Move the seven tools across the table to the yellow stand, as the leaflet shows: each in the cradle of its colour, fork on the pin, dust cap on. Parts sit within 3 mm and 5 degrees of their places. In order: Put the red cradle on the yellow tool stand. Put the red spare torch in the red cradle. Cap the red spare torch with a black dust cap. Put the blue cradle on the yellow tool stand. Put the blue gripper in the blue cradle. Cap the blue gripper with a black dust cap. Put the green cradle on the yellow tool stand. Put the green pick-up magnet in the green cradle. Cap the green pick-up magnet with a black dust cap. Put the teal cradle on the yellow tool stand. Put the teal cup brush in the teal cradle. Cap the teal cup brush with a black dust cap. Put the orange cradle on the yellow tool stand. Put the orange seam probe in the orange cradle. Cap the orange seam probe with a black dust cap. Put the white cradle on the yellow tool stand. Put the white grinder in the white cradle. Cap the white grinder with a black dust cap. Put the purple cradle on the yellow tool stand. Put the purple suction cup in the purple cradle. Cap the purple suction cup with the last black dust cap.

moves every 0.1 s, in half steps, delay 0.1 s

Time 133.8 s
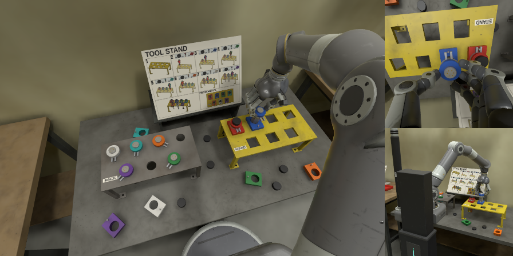C557 R570652370497600500401497489042t500469675i530530678m500534678r470517675e556542281

R500508500
R500508500
R501508498
R501508498
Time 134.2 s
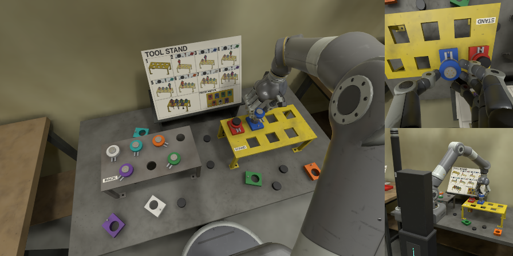C557 R570654370497600500401497489042t500469675i530530678m500534678r470517675e556543282

R500508500
R500508500
R500508500
R500508500
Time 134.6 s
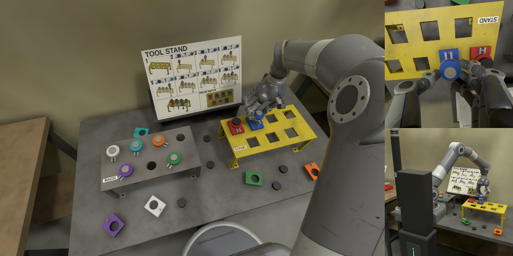C557 R570657370497600500401497489042t500469675i530530678m500534678r470517675e556543283

R500508500
R500508500e492504508
R498508499
R498510499
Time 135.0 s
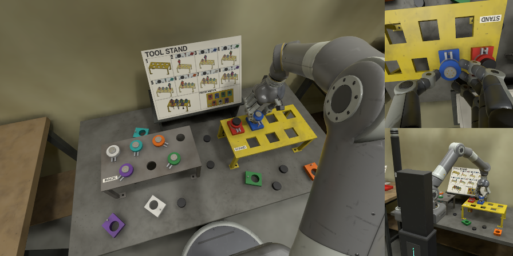C557 R570659370497600500401497489042t500469675i530530678m500534678r470517675e556544284

R500510500
R500508500
R500508500
R500508500
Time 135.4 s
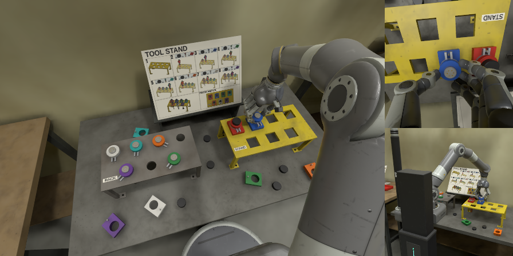C557 R570662370497600500401497489042t500469675i530530678m500534678r470517675e556545285

R500508500
R500506500
R500504500
R500502500
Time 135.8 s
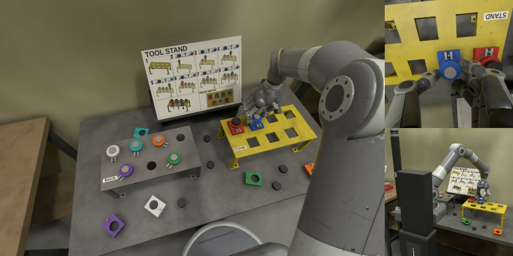C557 R570664370497600500401497489042t500469675i530530678m500534678r470517675e556546286

R501502498
R499502497
R501502498
hold
